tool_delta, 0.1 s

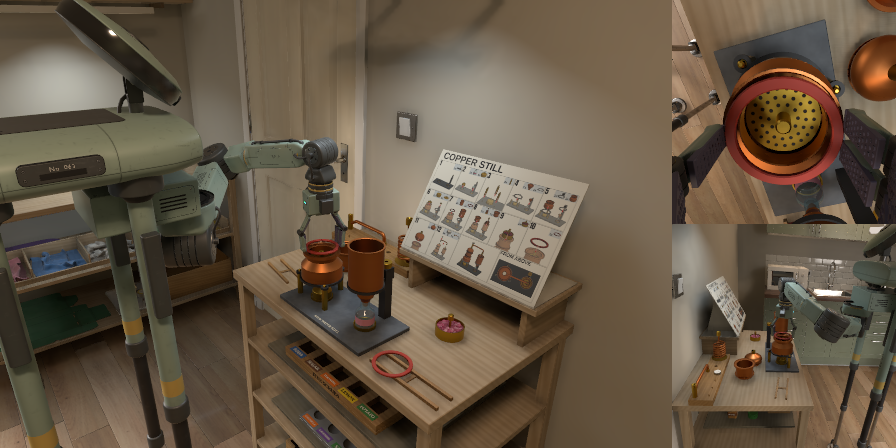R -40 538 1183, 0 100 0, 92 0 39, 90. Base. Camera 715, 0 38 93, 100 0 0

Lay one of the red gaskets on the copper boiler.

R500500502500500500492 B500500500
